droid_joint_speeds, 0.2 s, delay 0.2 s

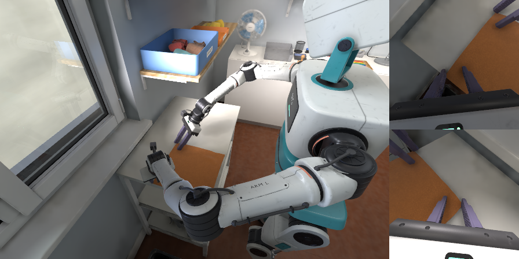R joints 72 31 -99 83 -117 38 23, 598 -67 799, 43 37 -83, 65 -76 0, 44. L joints 81 35 -107 76 -91 43 -3, 603 157 799, 29 -29 -91, -70 -71 0, 49. Torso joints 376. Base. Camera 254 578 1545, 27 -70 -66, -94 -34 -2

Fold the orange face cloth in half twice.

[-0.01, 0.01, 0.00, -0.02, 0.02, -0.03, -0.03, 0.71, 0.02, 0.00, -0.01, 0.02, -0.01, 0.02, 0.02, 0.71, -0.001, 0.000, 0.000, 0.00]
